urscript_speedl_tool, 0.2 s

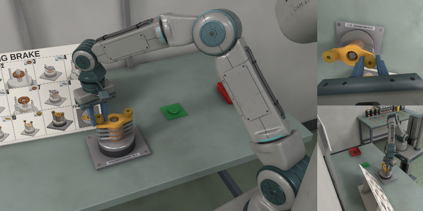R -189 672 803, 1 100 0, -83 1 -56, 28. Camera 1657, -1 61 79, 100 1 0

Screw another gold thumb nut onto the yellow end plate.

speedl(in_tool([0.003, 0.001, 0.000, 0.01, -0.02, 2.26]), a=5)
rq_move(214)
